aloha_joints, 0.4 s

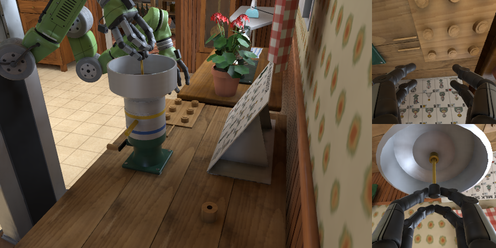R joints -46 -12 75 79 96 140 65, 484 53 355, 64 -2 -77, 2 100 -1, 13, tips 18 -14 146, 18 16 146, -18 5 142, -18 -5 142. L joints 28 8 -10 133 70 -148 -53, 438 342 142, 34 0 -94, 0 100 0, 69, tips 19 43 146, 18 -43 146, -18 -43 146, -18 42 146. Torso joints 706. Base. Camera 924 -623 574, -37 79 -48, 90 43 1
[0.488, 0.137, -0.181, 2.322, 1.220, -2.578, -0.924, 0.55, 0.019, 0.043, 0.146, 0.018, -0.043, 0.146, -0.018, -0.043, 0.146, -0.018, 0.042, 0.146, -0.810, -0.212, 1.302, 1.372, 1.672, 2.446, 1.135, 0.11, 0.018, -0.014, 0.146, 0.018, 0.016, 0.146, -0.018, 0.005, 0.142, -0.018, -0.005, 0.142, 0.706, 0.000, 0.000, 0.000]

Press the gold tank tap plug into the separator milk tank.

[0.488, 0.137, -0.181, 2.322, 1.220, -2.578, -0.924, 0.56, 0.019, 0.043, 0.146, 0.018, -0.043, 0.146, -0.018, -0.043, 0.146, -0.018, 0.043, 0.146, -0.810, -0.218, 1.267, 1.397, 1.692, 2.421, 1.162, 0.00, 0.018, 0.013, 0.132, 0.018, -0.022, 0.125, -0.018, -0.021, 0.125, -0.018, 0.022, 0.125, 0.706, 0.000, 0.000, 0.000]
